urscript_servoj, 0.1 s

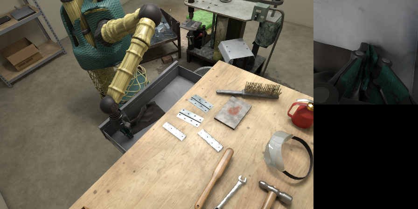R joints 125 32 -86 102 -105 65 -69, 227 -923 772, 17 -10 -98, -88 -47 -11, 3. Torso joints 408. Camera 469 -1481 1673, -7 63 -77, 99 -4 -13
servoj([2.1887, 0.5529, -1.5083, 1.7731, -1.8301, 1.1363, -1.1997])
rq_move(248)
set_torso([0.408])

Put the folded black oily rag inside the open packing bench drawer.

servoj([2.1931, 0.5491, -1.5109, 1.7768, -1.8274, 1.1357, -1.2069])
rq_move(249)
